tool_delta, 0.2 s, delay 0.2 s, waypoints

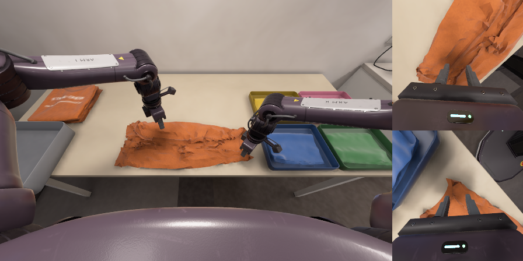R 235 598 298, 0 100 0, -68 0 -74, 38. L -168 512 399, 0 100 0, 50 0 -87, 40. Base. Head 0 55. Camera 653, 0 82 57, 100 0 0

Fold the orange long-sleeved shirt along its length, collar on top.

R507496526500500498497 L501500500 B500500500
